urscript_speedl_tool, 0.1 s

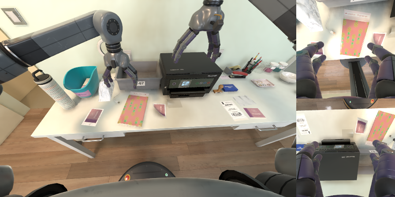R 212 218 452, 0 100 0, -100 0 -6, 151, tips 22 -87 176, 22 87 176, -22 87 176, -22 -87 176. L -143 356 431, 0 100 0, 100 0 -7, 124, tips 22 71 176, 22 -72 176, -22 -72 176, -22 72 176. Camera 574, 0 75 66, 100 0 0

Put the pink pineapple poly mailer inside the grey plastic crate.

speedl(in_tool([0.000, 0.000, 0.000, 0.00, 0.00, 0.00]), a=5) # right
rq_move(0) # right
set_thumb([0.000, 0.000, 0.000]) # right
set_index([0.000, 0.000, 0.000]) # right
set_middle([0.000, 0.000, 0.000]) # right
set_ring([0.000, 0.000, 0.000]) # right
speedl(in_tool([-0.027, 0.120, 0.229, 0.00, 0.00, 0.19]), a=5) # left
rq_move(70) # left
set_thumb([0.000, -0.015, -0.004]) # left
set_index([0.000, 0.034, -0.009]) # left
set_middle([0.000, 0.034, -0.009]) # left
set_ring([0.000, -0.033, -0.009]) # left
